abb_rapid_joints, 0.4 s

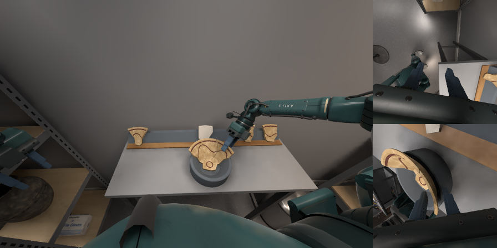R joints 95 65 -121 93 -47 68 -11, 393 -284 77, -25 56 -79, 26 -75 -61, 32. L joints -36 110 37 121 -76 81 -78, 366 330 212, 0 -1 -100, 87 -49 0, 47. Torso joints 448. Base. Head -15 42. Camera 110 -22 533, 72 -19 -67, -26 -97 0
T_ROB_R: MoveAbsJ [95.1,65.2,-121.2,92.6,-47.4,67.5,-11.3], vmax, fine, tool0;
T_ROB_R: g_MoveTo 31.6;
T_ROB_L: MoveAbsJ [-35.6,110.1,37.0,121.0,-75.8,81.1,-77.7], vmax, fine, tool0;
T_ROB_L: g_MoveTo 46.5;
Set_torso [448.3];
Set_base [0.0,0.0,0.0];
Set_head [-15.1,42.0];

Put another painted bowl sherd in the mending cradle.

T_ROB_R: MoveAbsJ [98.3,67.0,-120.2,93.6,-48.9,70.9,-10.3], vmax, fine, tool0;
Set_base [-0.1,0.1,0.0];
Set_head [-15.1,41.9];
